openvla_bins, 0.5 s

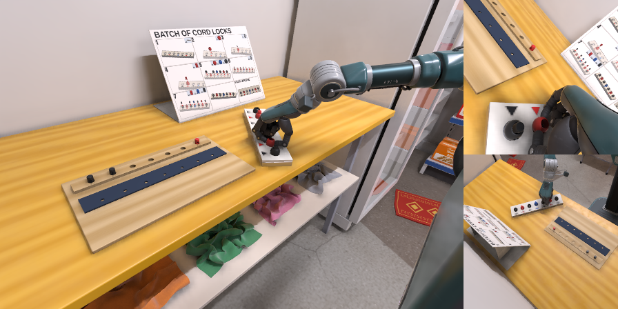R 107 -28 704, -5 83 55, -88 -30 37, 11, tips 17 27 107, 18 63 107, 6 43 70, -10 40 63, -21 39 56. Base. Camera 367, 4 -84 -53

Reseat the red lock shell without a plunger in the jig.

128 128 128 128 128 128 0 128 128 128 128 128 128 128 129 124 128 129 126 128 129 127 128 128 128
